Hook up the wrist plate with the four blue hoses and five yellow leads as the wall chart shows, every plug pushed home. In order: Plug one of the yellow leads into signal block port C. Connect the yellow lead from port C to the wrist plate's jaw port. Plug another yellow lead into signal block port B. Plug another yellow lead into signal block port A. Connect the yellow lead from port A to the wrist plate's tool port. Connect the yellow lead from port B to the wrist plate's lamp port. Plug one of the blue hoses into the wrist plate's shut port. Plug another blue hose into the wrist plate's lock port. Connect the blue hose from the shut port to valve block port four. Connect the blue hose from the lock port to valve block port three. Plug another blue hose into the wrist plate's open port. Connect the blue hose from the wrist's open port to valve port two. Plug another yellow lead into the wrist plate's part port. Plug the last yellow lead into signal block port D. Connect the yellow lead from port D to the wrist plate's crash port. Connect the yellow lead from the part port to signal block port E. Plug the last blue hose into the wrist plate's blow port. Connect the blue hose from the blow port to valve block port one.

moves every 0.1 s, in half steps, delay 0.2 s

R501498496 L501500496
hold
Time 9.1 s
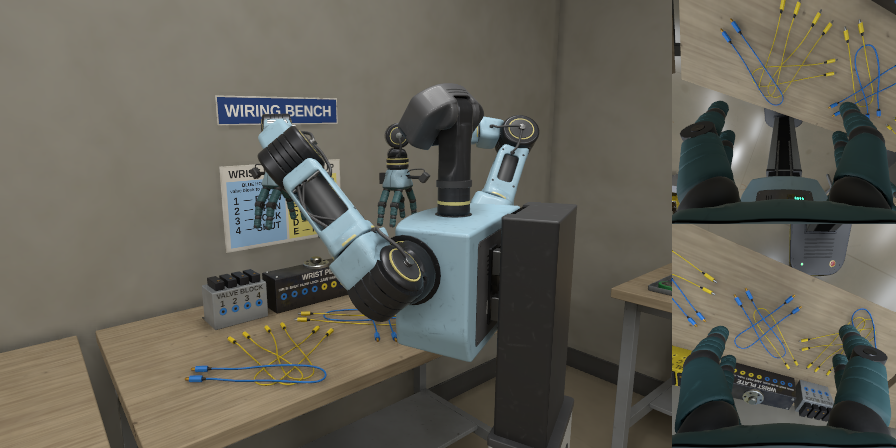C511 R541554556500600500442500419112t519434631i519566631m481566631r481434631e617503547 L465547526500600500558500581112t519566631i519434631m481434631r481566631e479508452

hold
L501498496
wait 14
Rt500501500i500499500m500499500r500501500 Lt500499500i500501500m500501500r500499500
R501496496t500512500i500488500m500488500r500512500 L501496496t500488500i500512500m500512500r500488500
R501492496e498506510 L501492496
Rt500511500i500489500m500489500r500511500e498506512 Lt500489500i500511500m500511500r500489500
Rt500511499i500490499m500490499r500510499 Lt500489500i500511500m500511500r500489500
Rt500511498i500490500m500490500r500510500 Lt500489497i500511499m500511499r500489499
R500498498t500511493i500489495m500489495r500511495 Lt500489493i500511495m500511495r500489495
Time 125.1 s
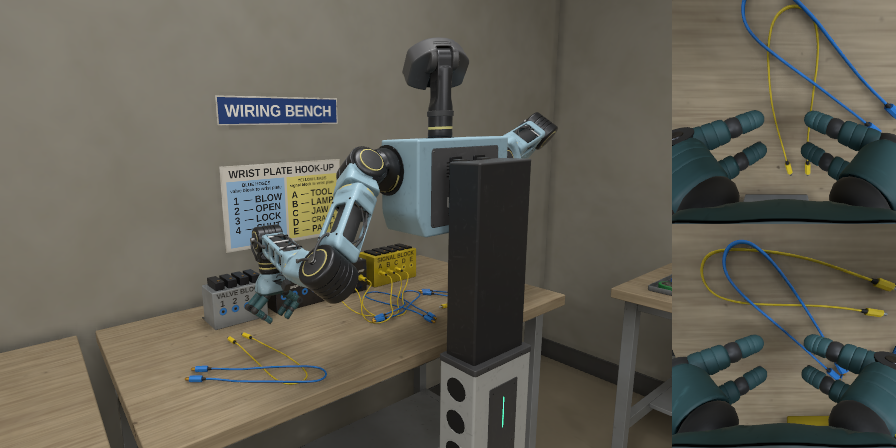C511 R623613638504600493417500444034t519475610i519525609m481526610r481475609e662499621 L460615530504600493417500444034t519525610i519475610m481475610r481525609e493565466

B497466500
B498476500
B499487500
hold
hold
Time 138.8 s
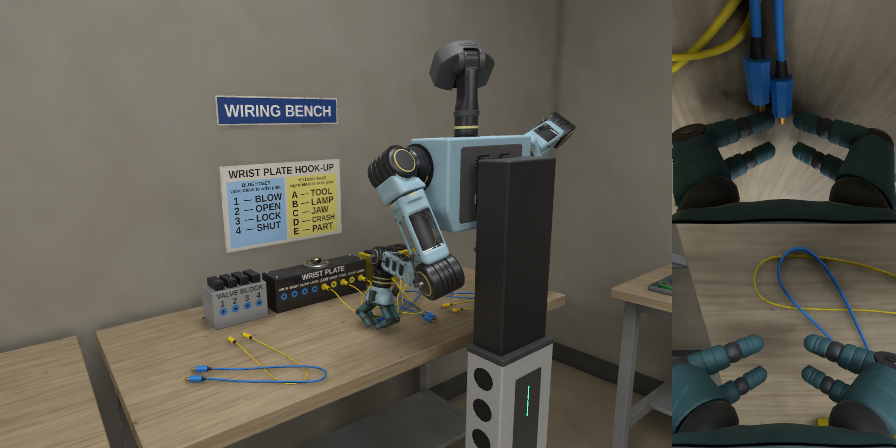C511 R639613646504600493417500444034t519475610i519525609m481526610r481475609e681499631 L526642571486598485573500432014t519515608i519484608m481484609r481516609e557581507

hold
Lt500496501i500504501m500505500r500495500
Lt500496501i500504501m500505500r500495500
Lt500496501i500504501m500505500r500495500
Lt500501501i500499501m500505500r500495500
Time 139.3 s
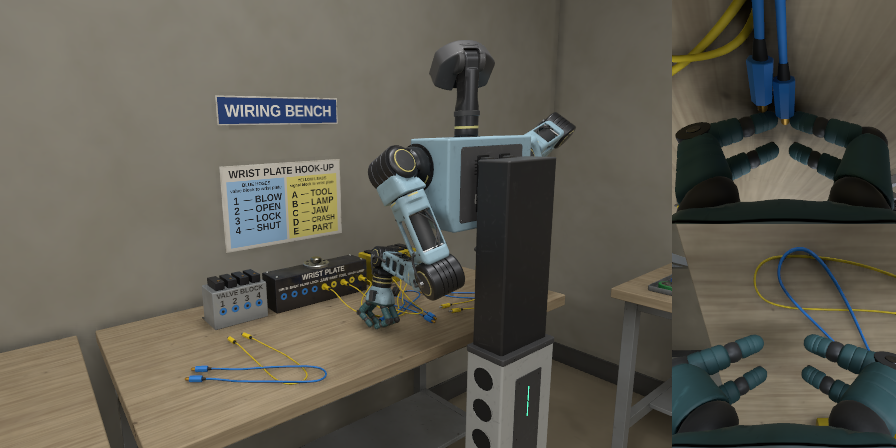C511 R640613646504600493417500444034t519475610i519525609m481526610r481475609e681499631 L526642571486598485573500432008t519512608i519487608m481488609r481512609e557581507

Lm500505500r500495500
Lt500499499i500502499m500502498r500498498
Lt500496498i500507497m500506494r500494494
Lt500493496i500511493m500510490r500490490
Lt500492496i500511493m500510491r500490491
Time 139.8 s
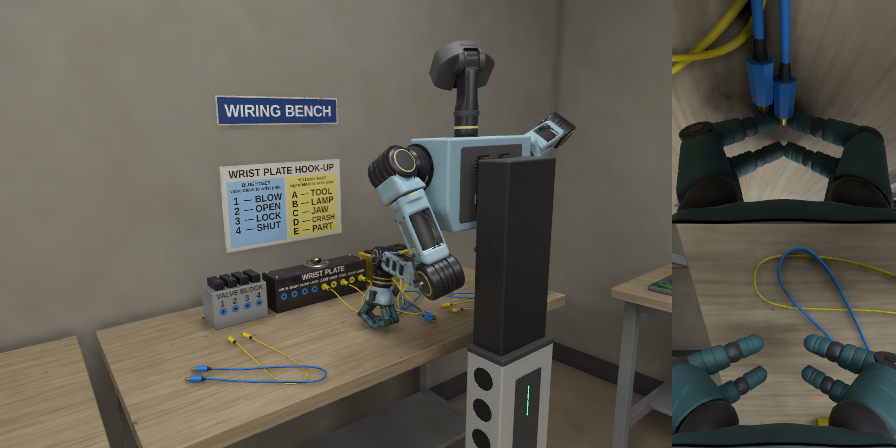C511 R639613646504600493417500444034t519475610i519525609m481526610r481475609e681499631 L526642571486598485573500432004t518510607i519489607m481493609r481507609e557581507

hold
hold
hold
hold
hold
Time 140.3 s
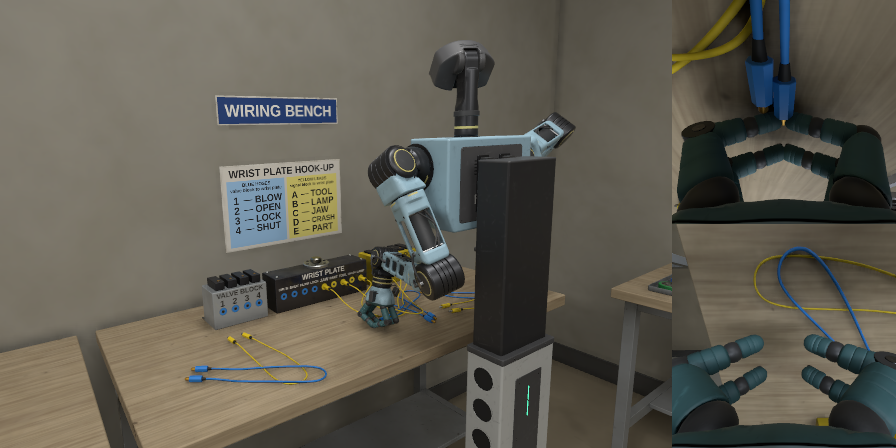C511 R639613646504600493417500444034t519475610i519525609m481526610r481475609e681499631 L526642571486598485573500432001t518508607i519491607m481495607r481505607e557581507

L498504491500496500500
L496502479500488500500
L495502464498480500500e506492481
L497502453498474502500e505488472
L498502447498472502500e502488466
L504502446500470500500e505484464
L506502446500468500500e513482466
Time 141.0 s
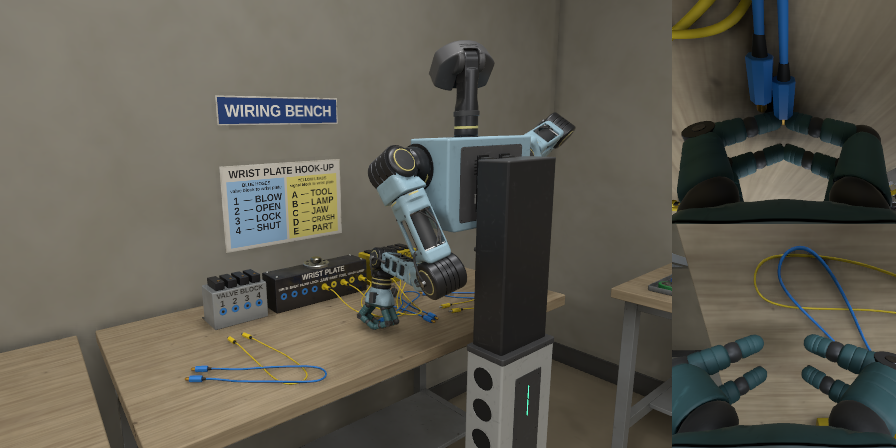C511 R639613647504600493417500444034t519475610i519525609m481526610r481475609e681499631 L526642567487598484579500438001t518508607i519491607m481495607r481505607e558580504

L508502445498468500500
L508502447498468500500
L509502451498472500500
L505502460498476500500
hold
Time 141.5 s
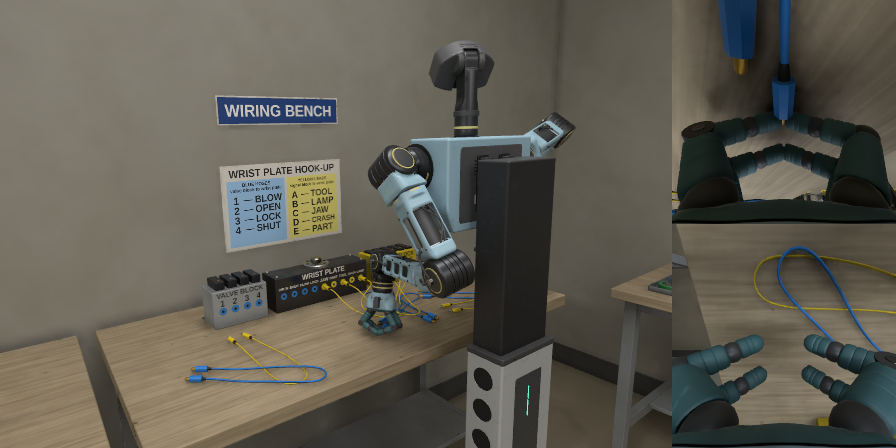C511 R639613646504600493417500444034t519475610i519525609m481526610r481475609e681499631 L527642558491598481589500454001t518508607i519491607m481495607r481505607e561576498

L501502486
hold
hold
hold
Lt500497498i500506497m500505497r500495497
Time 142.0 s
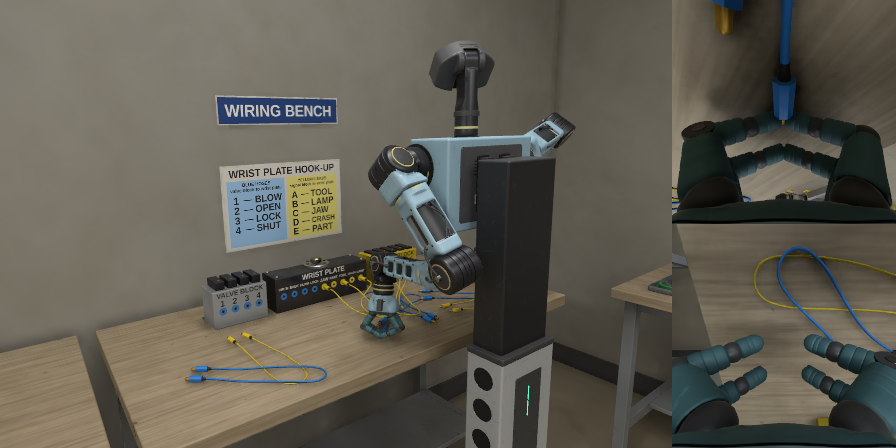C511 R639613647504600493417500444034t519475610i519525609m481526610r481475609e681499631 L528642553493598480594499466001t518508607i519491607m481495607r481505607e564574496

Lt500501500i500501500m500500501r500500501
Lt500502500i500498500m500498500r500502500
Lt500504500i500496500m500496499r500504499
Lt500507501i500492501m500492500r500508500
Lt500508502i500491502m500492501r500508501
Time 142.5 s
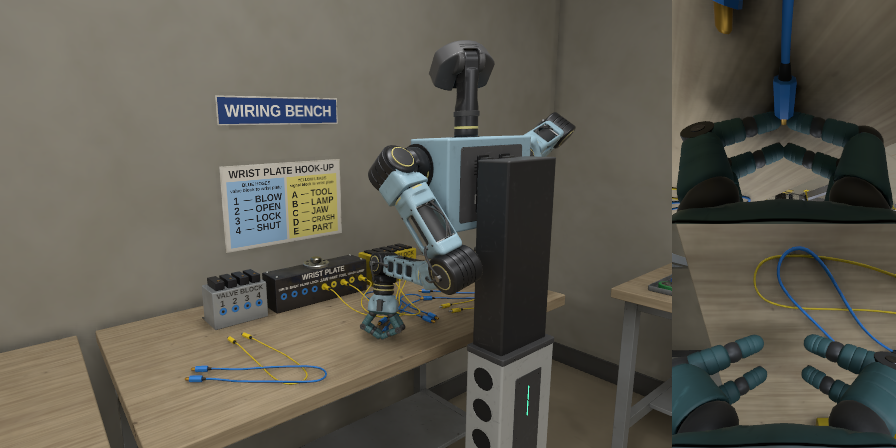C511 R639613646504600493417500444034t519475610i519525609m481526610r481475609e681499631 L528642552493598480594499466004t518510607i519489607m481493608r481507608e564574496

Lt500508503i500491503
Lt500507503i500492503m500496501r500504501
L500494500500502500500i500493503
L500480502500504500500i500494503
L495468517500512502500t500500501i500500501m500501499r500499499
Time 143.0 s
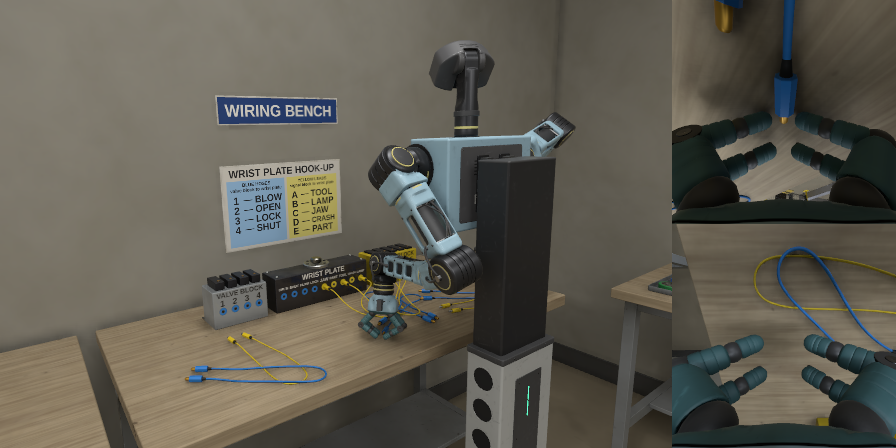C511 R639613646504600493417500444034t519475610i519525609m481526610r481475609e681499631 L528642552493598480594499466019t518517608i519482607m481485608r481515608e564574496

L488464541500526502500t500494497i500509496m500507496r500493496
L482472564500538500500t500489493i500516490m500513491r500487491
L477484577500546500500t500499499i500502499m500500501r500500501
L478492575500546500500t500502503i500498503m500494504r500506504
L482496564500540500500i500495505
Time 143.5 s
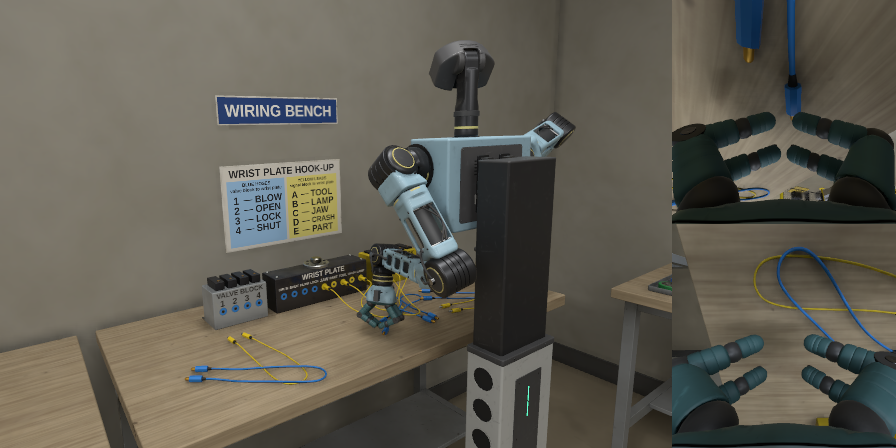C511 R639613646504600493417500444034t519475610i519525609m481526610r481475609e681499631 L527637557490598481589500455013t518515607i519485606m481490605r481511605e561576498

L488498544500528500500t500501502
hold
hold
hold
hold
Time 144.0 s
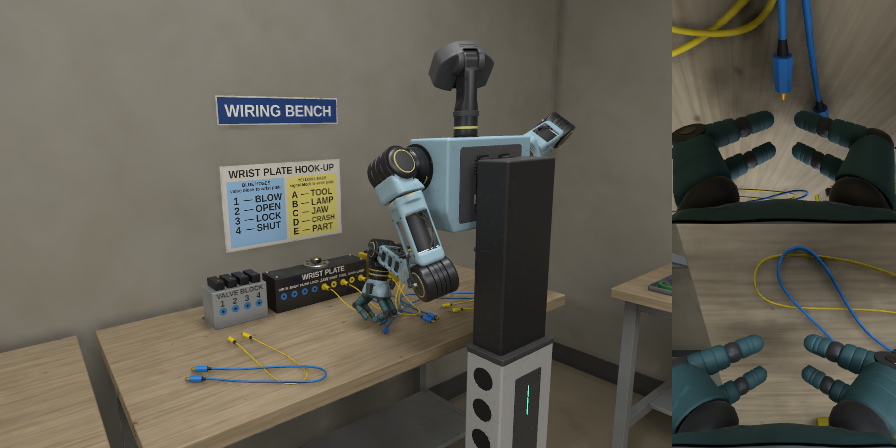C511 R639613647504600493417500444034t519475610i519525609m481526610r481475609e681499631 L524636570486597483575500434017t518516609i519484609m481484609r481516609e554582506

L505512507
L510524512502498498500
L512536514
L508538510
L504530503
hold
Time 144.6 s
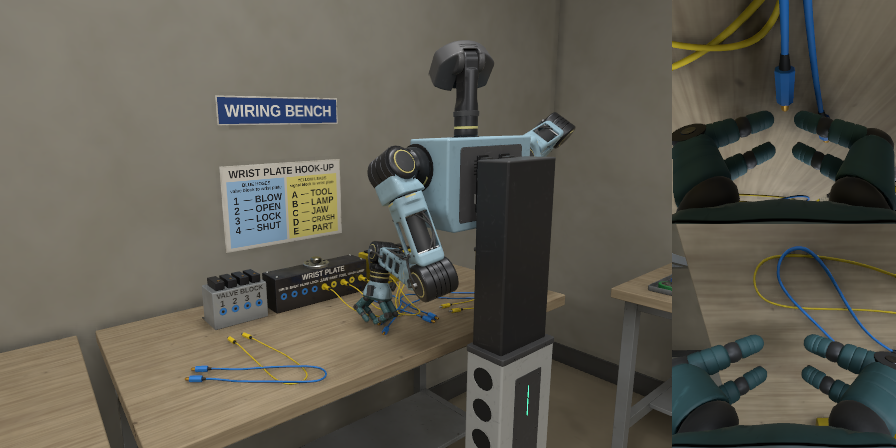C511 R639613646504600493417500444034t519475610i519525609m481526610r481475609e681499631 L524638571486598483576500434017t518516609i519483609m481484609r481516609e554583507

hold
Lt500501501
Li500500502
hold
Lt500496501i500504501m500505500r500495500
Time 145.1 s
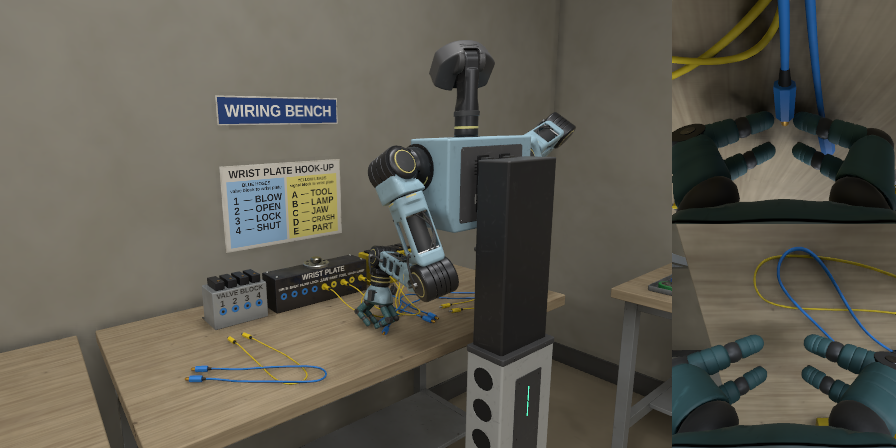C511 R639613646504600493417500444034t519475610i519525609m481526610r481475609e681499631 L525642572487598485576500435016t518516608i519484608m481484609r481516609e554583508

hold
Li500504501m500505500r500495500
Lt500501501i500498501m500505500r500495500
Lm500505500r500495500
Lm500505500r500495500
Lm500505500r500495500
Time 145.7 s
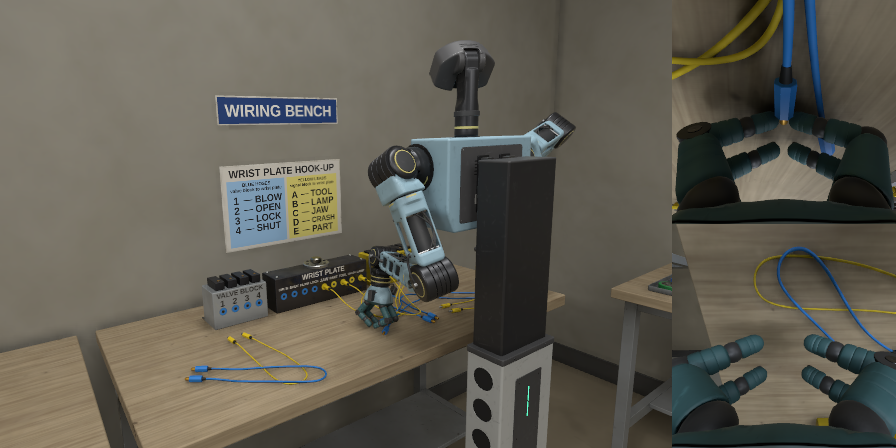C511 R640613646504600493417500444034t519475610i519525609m481526610r481475609e681499631 L525642572487598485576500435008t518512608i519488608m481489609r481512609e554583508

Lt500500501i500501501m500502498r500498498
Lt500496498i500507497m500507494r500494494
Lt501493496i500511494m500511490r500489490
Lt501493496i500511493m500511490r500489490
Li500509495
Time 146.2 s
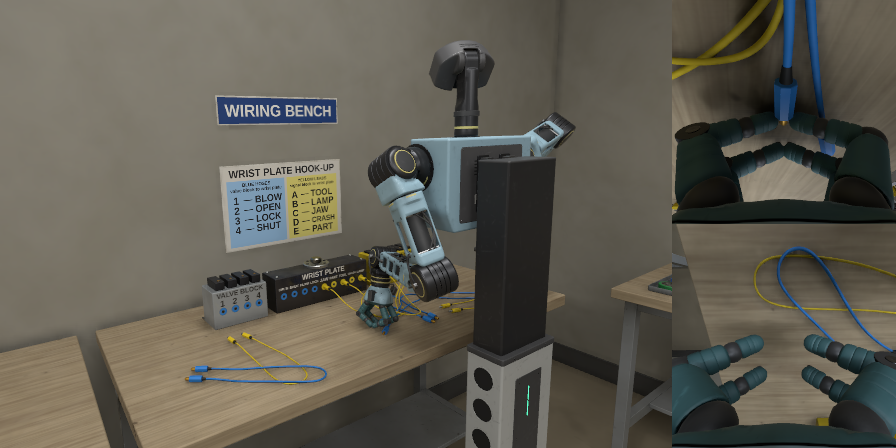C511 R639613646504600493417500444034t519475610i519525609m481526610r481475609e681499631 L525642572487598485576500435008t518512607i519487607m481493609r481507609e554583508

Lm500511492r500489492
Lt500495498
hold
Lt500494498
L493502497500504502500
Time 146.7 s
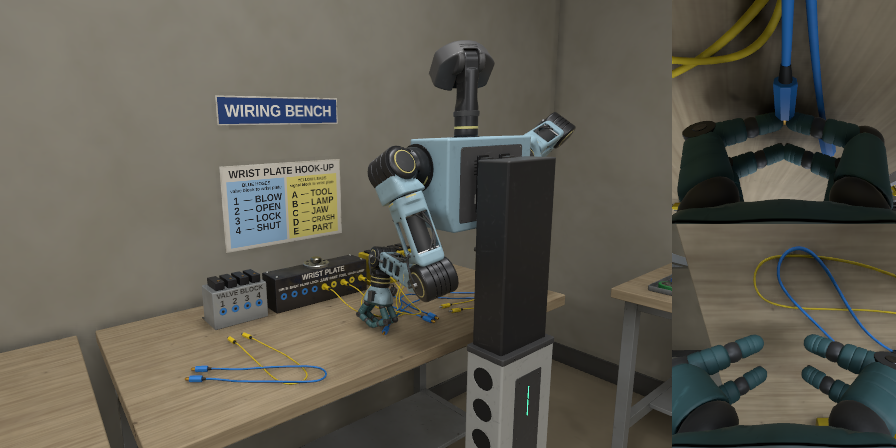C511 R639613646504600493417500444034t519475610i519525609m481526610r481475609e681499631 L525643572487598484576500435001t519509606i519492606m481495608r481505607e554583508

L483502493500510502500
L470502488500518502500
L458502486500524500500
L452502487500530500500t500497499i500506497m500508494r500492494
L449502490500534500500t500499500i500503499m500505497r500495497
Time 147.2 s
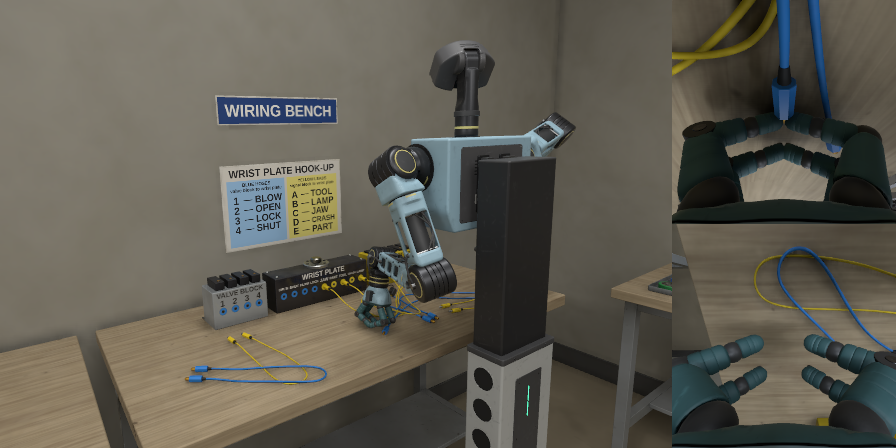C511 R640613647504600493417500444034t519475610i519525609m481526610r481475609e681499631 L523643572485598485572500430001t519508606i519491606m481495608r481505608e553583507

L450502495500536502500t500500501i500501500m500503498r500497498
L449502499500538502500
L453502501500536502500
L455504502500534502500
L463504501500528500500
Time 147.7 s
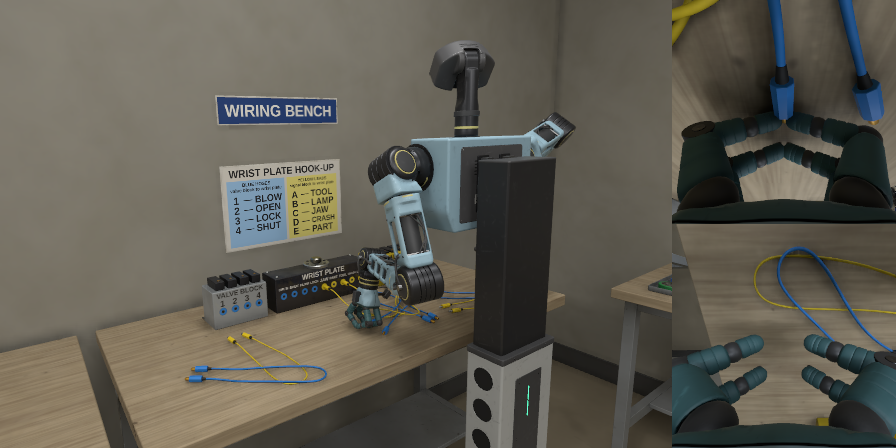C511 R640613646504600493417500444034t519475610i519525609m481526610r481475609e681499631 L514642571482598489554501416002t519509607i519490607m481494609r481506608e545584503

Li501503498m500505497r500495497
Lt500498500i501504498m500506496r500494496
hold
Li501504498
hold
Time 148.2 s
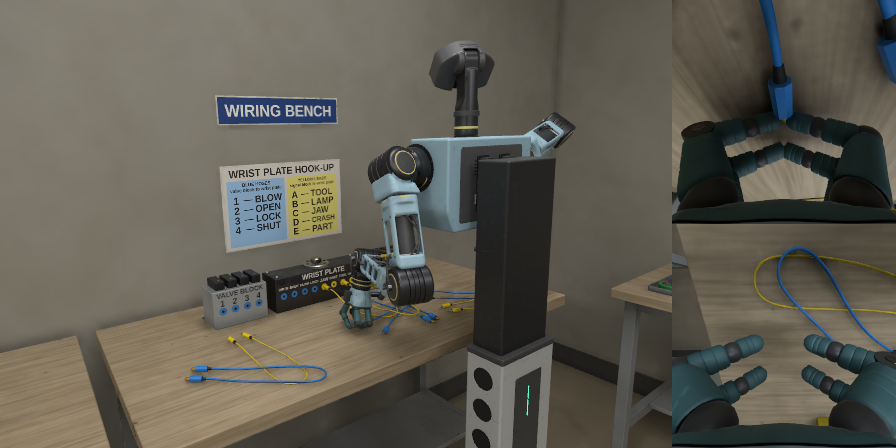C511 R639613646504600493417500444034t519475610i519525609m481526610r481475609e681499631 L509642571481598492541501409002t519509607i519490607m481494609r481506608e539584502

hold
hold
Li501505497
hold
hold
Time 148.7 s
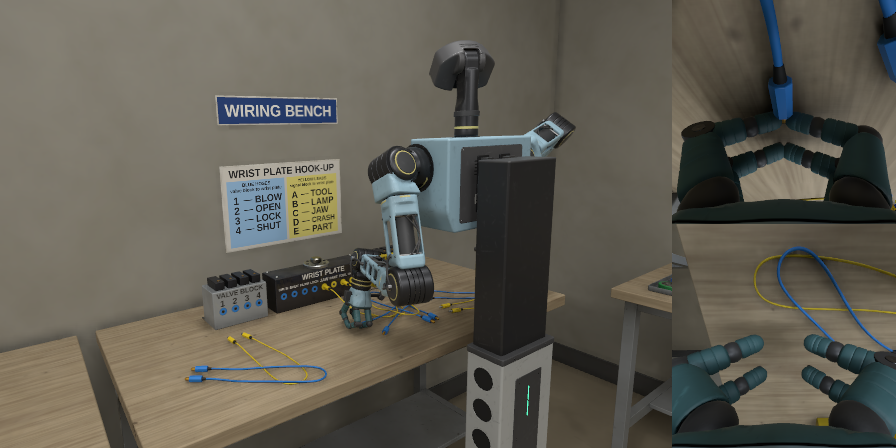C511 R640613646504600493417500444034t519475610i519525609m481526610r481475609e681499631 L509642571481598492541501409002t519509607i519490607m481494609r481506608e539584502

Lt500499500i501503498m500504497r500495497
Li500501499m500502499r500498499
Lt500501500i500499500m500499500r500501500
Lt500503500i500497500m500497500r500503500
Lt500506500i500495500m500495499r500505499
Lt500517503i500483503m500482500r500518500
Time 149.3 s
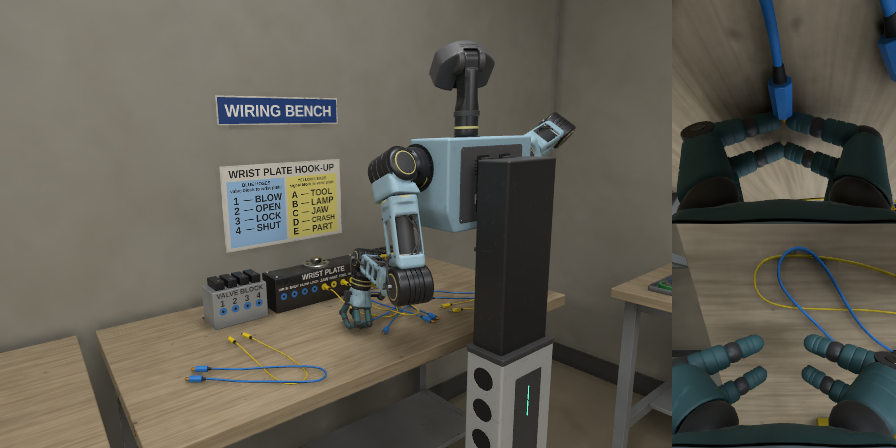C511 R640613646504600493417500444034t519475610i519525609m481526610r481475609e681499631 L509642571481598492541501409003t519509607i519490607m481494609r481506609e539584502

Lt500520504i500481504m500483501r500517501
Lt500520504i500480504
Lt500515503i500485503
Lt499513504i500487504
Lt499513504i500487504
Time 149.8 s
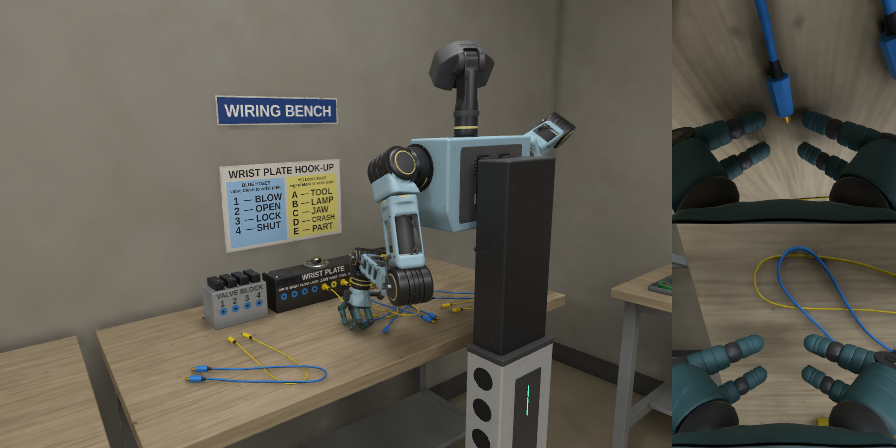C511 R639613647504600493417500444034t519475610i519525609m481526610r481475609e681499631 L508642571481598492541501409032t519524608i519476608m481477610r481523610e539584502

Lt500514504i500487504
L498506498i500487504
L498496498i500487504
L500484498i500487503
L512474502503498494500t501507501i500493502
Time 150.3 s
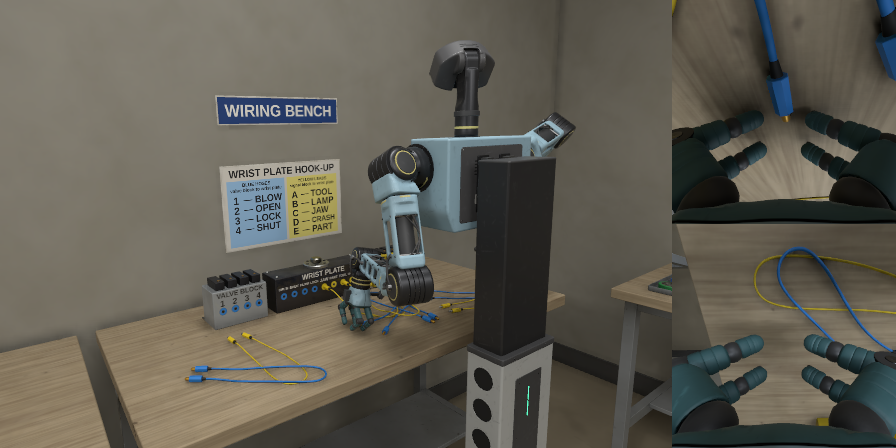C511 R640613646504600493417500444034t519475610i519525609m481526610r481475609e681499631 L509642571481598492541501409036t517527611i519474610m481475610r481525610e539584502

L526470511507496487500t501495497i500508496m500506497r500493497
L541476518510494479500t500487493i500519489m500515492r500485492
L551486522511494476500t500498498i500502498m500499500r500501500
L555496523511494474500i500497500
L554500525513494474500t500505501r500509504
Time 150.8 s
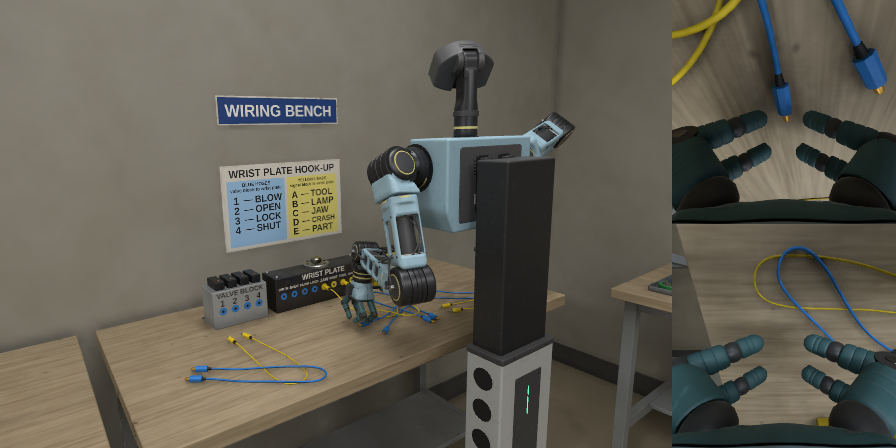C511 R639613647504600493417500444034t519475610i519525609m481526610r481475609e681499631 L513637574488599495543501410024t518521609i519481608m481483606r481517606e541584503

L548500523513494474500
L541500520512494478500
L528500511
L515500505504498491500
hold
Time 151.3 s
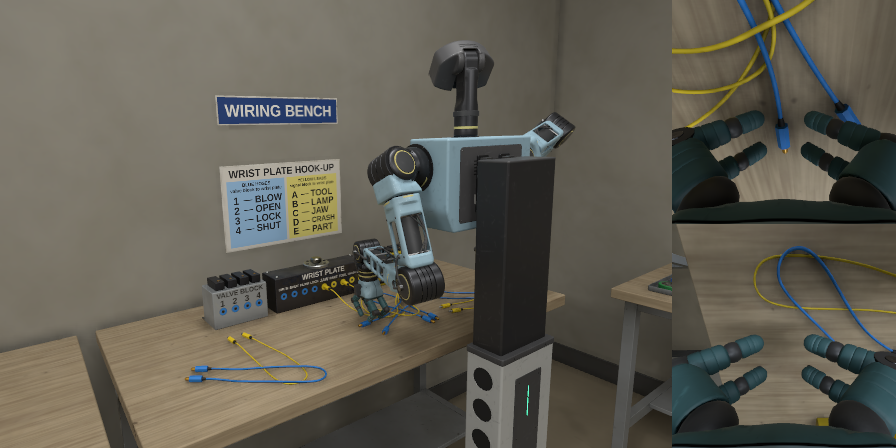C511 R639613647504600493417500444034t519475610i519525609m481526610r481475609e681499631 L523637579505600503547501411034t518525609i519475609m481475609r481525609e546584505

hold
hold
L500504502500492500500
L499510504500486502500
L499520504500482502500
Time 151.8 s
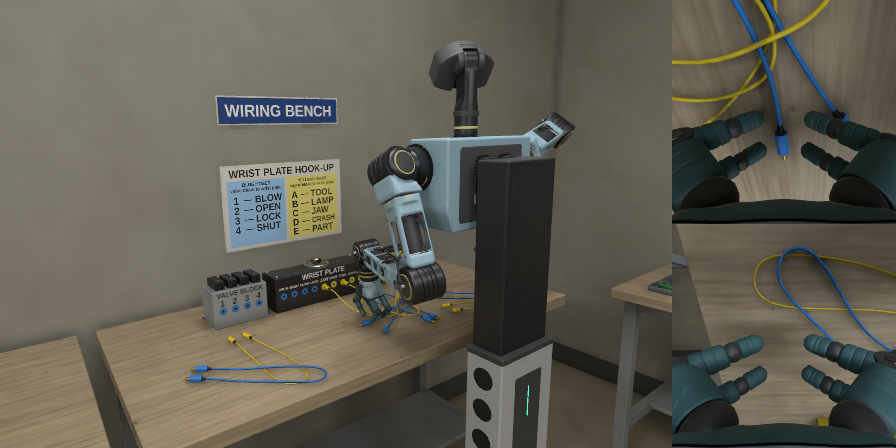C511 R639613647504600493417500444034t519475610i519525609m481526610r481475609e681499631 L525637579508600504547500412034t518525609i519475609m481475609r481525609e547584505

L499526504500484500500
L498522502
hold
hold
hold
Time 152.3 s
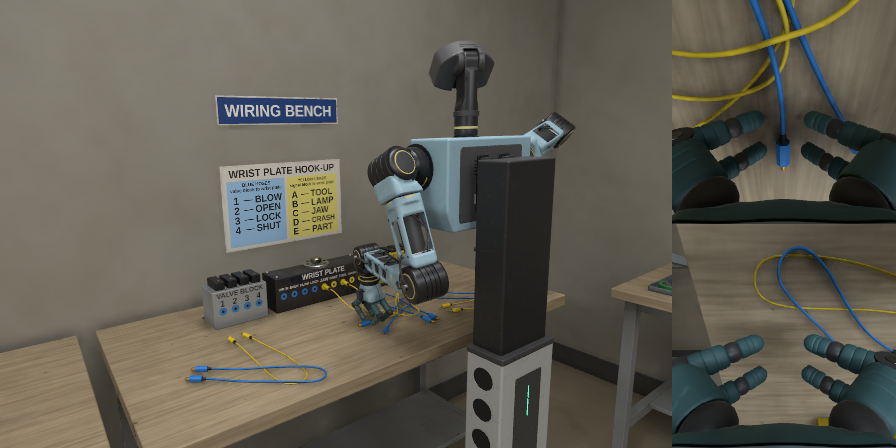C511 R639613647504600493417500444034t519475610i519525609m481526610r481475609e681499631 L525641581507600504555500417034t518525609i519475609m481475609r481525609e548584507

hold
L501510496t500495500i500505500m500505500r500495500
L501516496500498502500
L501516496
Lt500495500i500505500m500505500r500495500
Lt500495500i500505500m500505500r500495500
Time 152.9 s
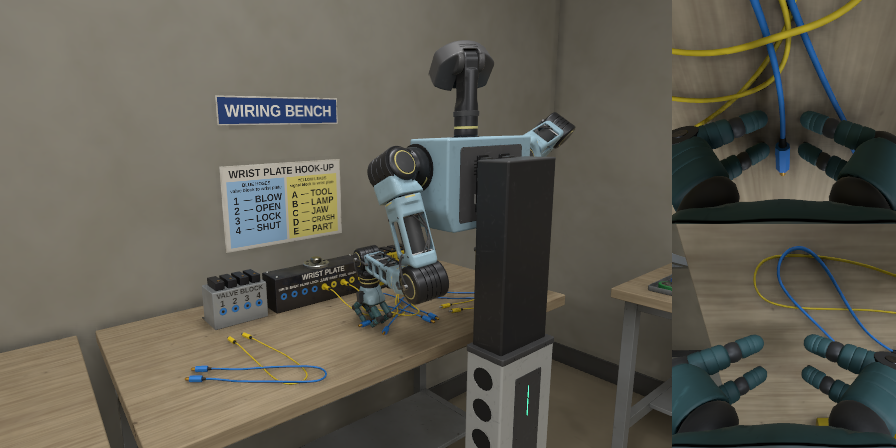C511 R639613647504600493417500444034t519475610i519525609m481526610r481475609e681499631 L525642580507600504556500417028t518522609i519478609m481478609r481522609e549584507

Lt500495500i500505500
L498506500t500495500i500505500m500504501r500496501
Lt500495500i500505500m500504501r500496501
Lt500495500i500505500m500504501r500496501
Lt500495500i500505500m500504501r500496501
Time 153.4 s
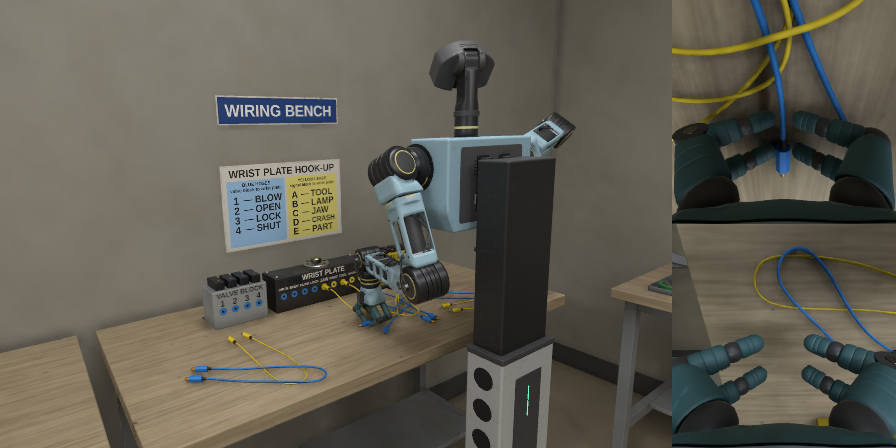C511 R639613646504600493417500444034t519475610i519525609m481526610r481475609e681499631 L525643580506600504556500417013t518514609i519485609m481484608r481516608e549584507

Lt500495500i500505500m500499501r500502501
Lt500495500i500505500m500498501r500502501
Lt500494500i500506500
Lt500499499i500501499m500500501r500500501
Lt500496496i500507495m500506498r500495498
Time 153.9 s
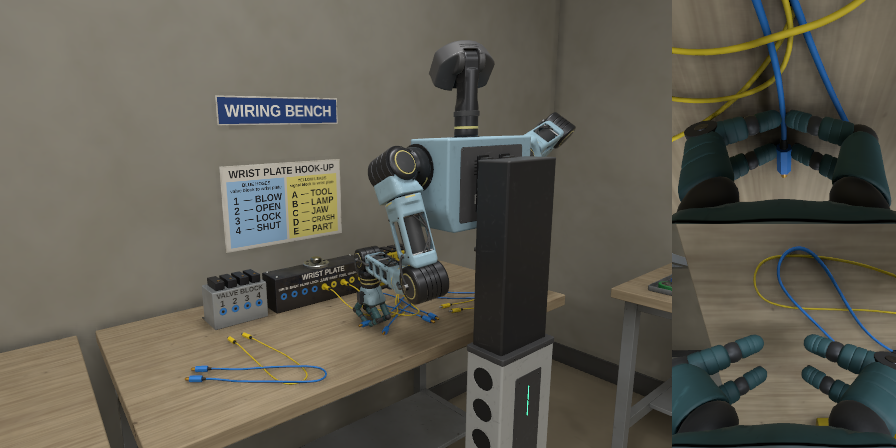C511 R639613646504600493417500444034t519475610i519525609m481526610r481475609e681499631 L525643580506600504556500417002t518508610i519490610m481486608r481514608e549584507

Lt500492493i500512490m500511494r500489494
Lt500490491i500515487m500514491r500486491
Lt500490492i500515488m500512492
Li500514489r500488492
hold
L500492498
L501470496
L496436499502506498500
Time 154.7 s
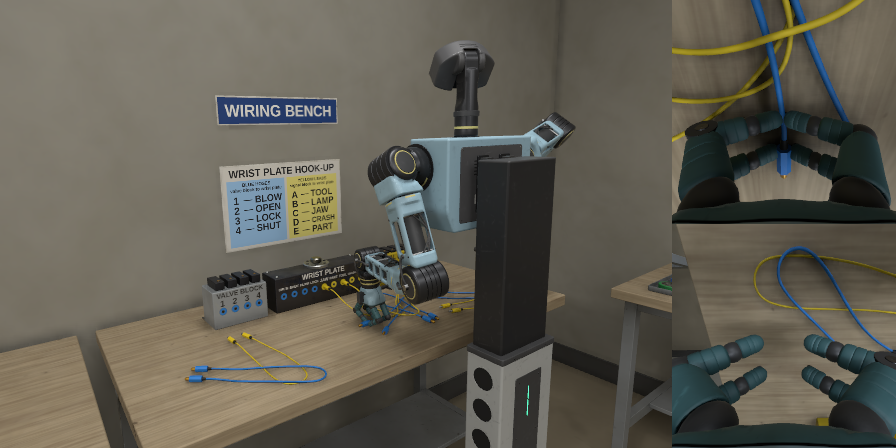C511 R639613646504600493417500444034t519475610i519525609m481526610r481475609e681499631 L525643580506600504556500417000t519507609i519491609m481488607r481513607e549584507

L487402502502514498500
L470394507500532500500
L447408512500556500500
L426438516498578500500
L409466519498594500500
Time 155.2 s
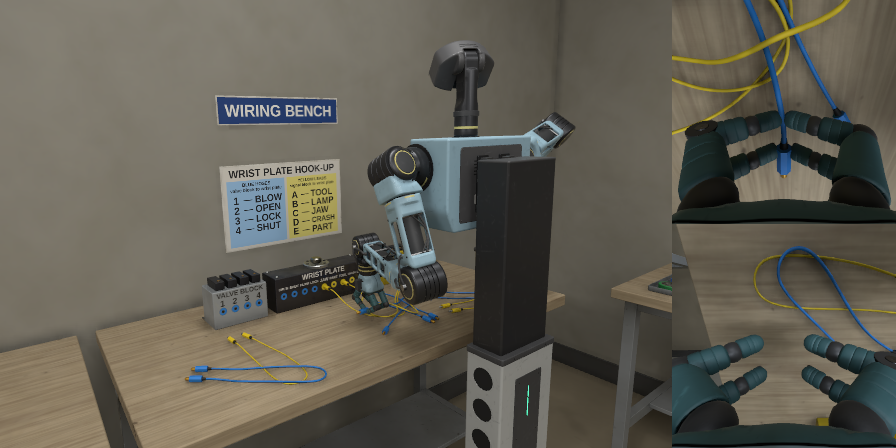C511 R639613647504600493417500444034t519475610i519525609m481526610r481475609e681499631 L523631581506600505551501414000t519507609i519491609m481488608r481513607e547585507

L401486520498600502500
L398494521500602502500
L396496521500600500500
L394496521500600500500
L390498522502600500500
